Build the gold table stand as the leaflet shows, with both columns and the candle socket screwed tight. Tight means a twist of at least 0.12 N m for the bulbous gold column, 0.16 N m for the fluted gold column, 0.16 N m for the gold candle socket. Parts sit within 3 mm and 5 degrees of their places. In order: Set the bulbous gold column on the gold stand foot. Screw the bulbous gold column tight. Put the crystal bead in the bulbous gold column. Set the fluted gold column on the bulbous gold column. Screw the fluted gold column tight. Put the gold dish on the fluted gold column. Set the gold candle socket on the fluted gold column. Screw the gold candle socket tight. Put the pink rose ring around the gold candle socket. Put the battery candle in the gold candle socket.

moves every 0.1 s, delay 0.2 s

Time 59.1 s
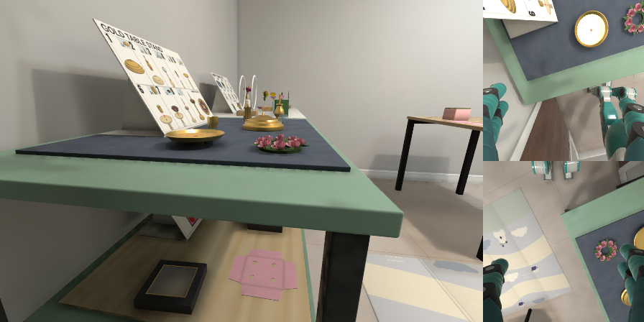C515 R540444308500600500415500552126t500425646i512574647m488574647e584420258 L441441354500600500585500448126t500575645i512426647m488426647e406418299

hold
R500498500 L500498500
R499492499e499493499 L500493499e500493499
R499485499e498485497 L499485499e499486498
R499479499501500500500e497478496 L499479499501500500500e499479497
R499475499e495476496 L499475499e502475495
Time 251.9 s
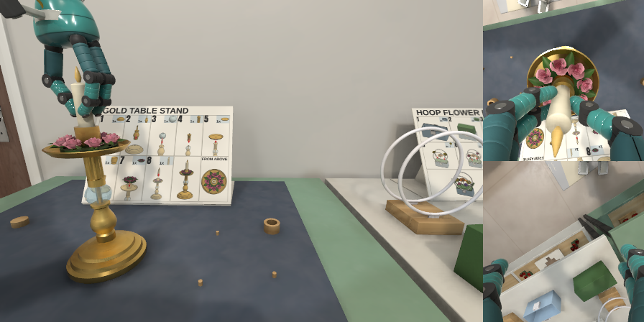C515 R606491256503600503415500552126t500425646i512574647m488574647e615444181 L439505343503600499403503525012t500515644i512484646m488485646e382456295

Lt500503500i500496500m500496500
Lt500503500m500496500
Lt500503500
Lt500503500i500498500m500498500
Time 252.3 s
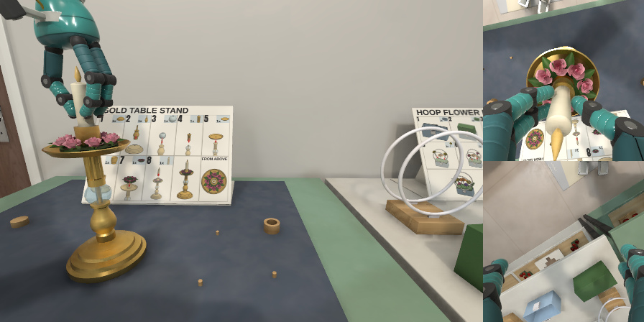C515 R606491256502600503415501552126t500425646i512574647m488574647e615444181 L439505343503600499403503525019t500518645i512481646m488482646e382456295

Lt500503500m500498500
Lt500506501i500495501m500495501
Lt500510501i500491501m500491501
Li500492500
hold
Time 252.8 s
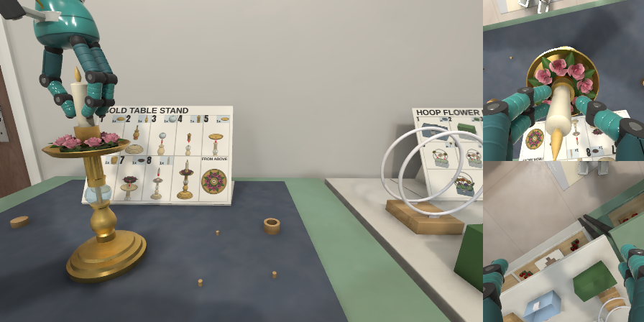C515 R606491256503600503415501552126t500425646i512574647m488574647e615444181 L439505343503600499403503525030t500524645i512477647m488477647e382456295

hold
hold
Lt500503500i500497500m500496500
hold
hold
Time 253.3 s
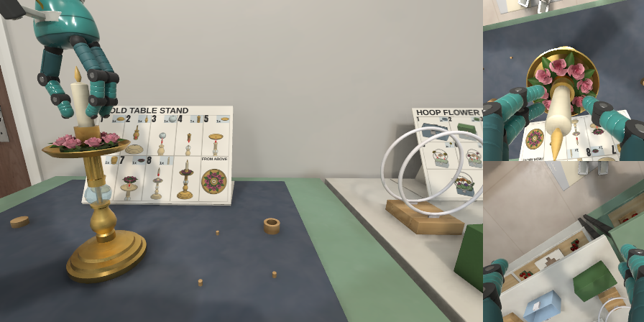C515 R606491256503600503415501552126t500425646i512574647m488574647e615444181 L439505343503600499403503525043t500531646i512470646m488470647e382456295

hold
Lt500502500i500498500m500498500
L499499495
L497498489t500504500i500496500m500497500
L495496480t500504500i500496500m500496500
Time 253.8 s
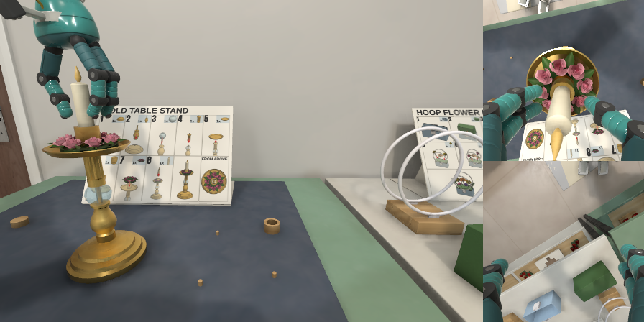C515 R606491256503600503415501552126t500425646i512574647m488574647e615444181 L439505343503600499403503525049t500533645i512468646m488467647e382456295

L493495471t500504500i500496500
L492494466t500505500i500495500m500495500
L493494464
L496495461t500503500i500497500
